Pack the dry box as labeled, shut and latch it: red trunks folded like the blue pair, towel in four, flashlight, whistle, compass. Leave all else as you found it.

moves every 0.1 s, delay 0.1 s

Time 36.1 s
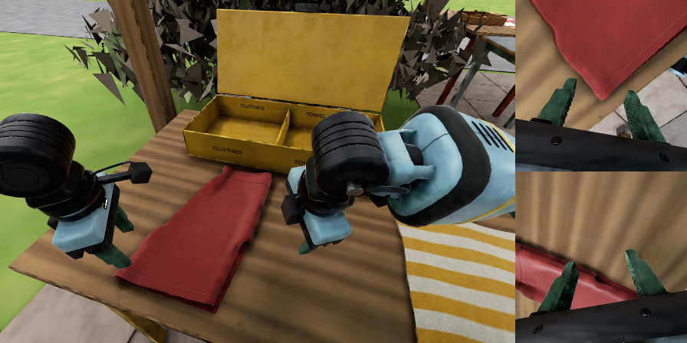C542 R519589309490598519523521405059e598549292 L443591304506600507527505404059e369540264 E500542

R538502468491514503500 L512497493498516497500
R539501468491515503500 L512498492498516498500
R538501468491514503500e538498468 L512498493499516498500
R532501472492512502500 L511498494499514498500e504497505
R525500478493510502500 L509497495499511498500
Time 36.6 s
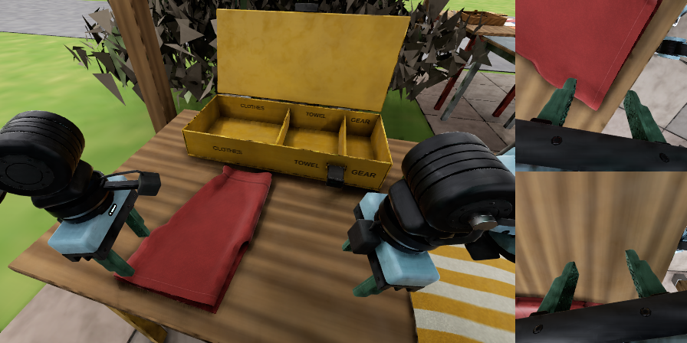C542 R540589292488599507496507400059e619550277 L449590300512599501498502400059e371541267 E500542

R517500484495507501500 L506498497499508499500
R512500490497504501500 L504500498499505499500
R506500495
hold
hold
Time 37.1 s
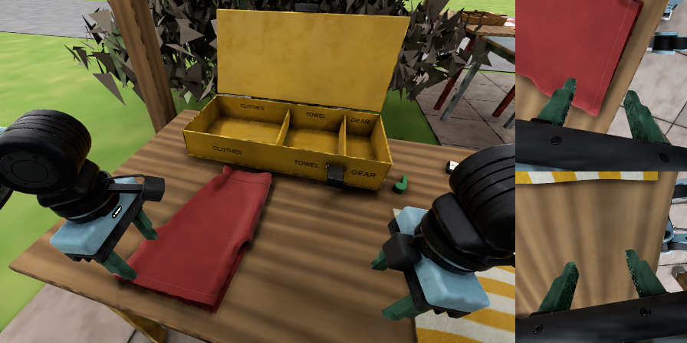C542 R547590286486599503487501401059e628549268 L452589298514599499487500401059e372540268 E500542

hold
B501501499
B505506497
B511512495
B517519492
B522524489
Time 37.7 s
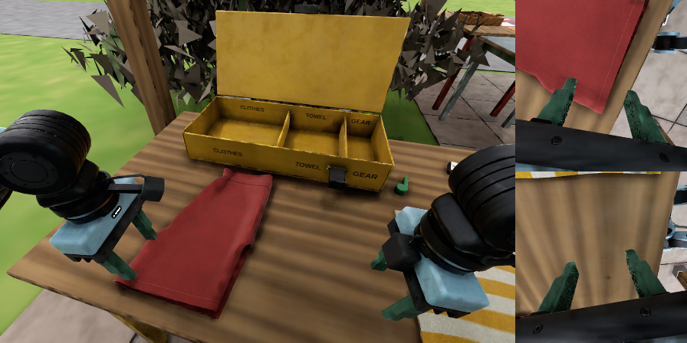C542 R547590286486599503487501401059e629549268 L452589298514599499487501401059e373540267 E500542

B527528487
B530531486
B531534485
B532534484
B531534484
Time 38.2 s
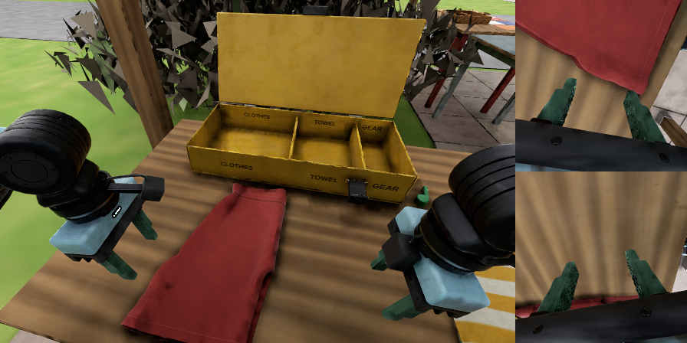C542 R547590286486599502487501401059e630549267 L452589298514599499487500401059e374540266 E500542

B530532486
B527529487
B524525488
R501500499500501500500 B519521490
B513515494
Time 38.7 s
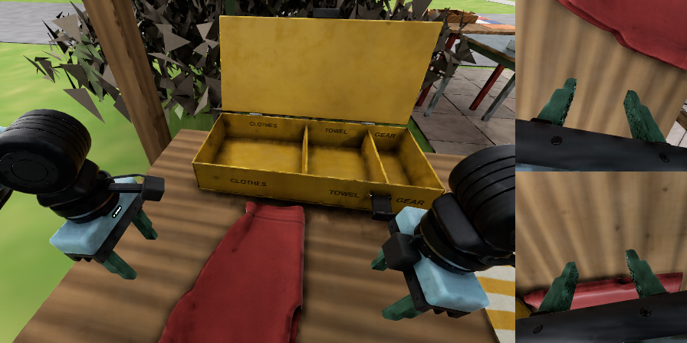C542 R547590286487599502487501401059e630549267 L452589298514599498487500401059e374540266 E500542

R501499499500500500500 B507508497
hold
hold
hold
hold
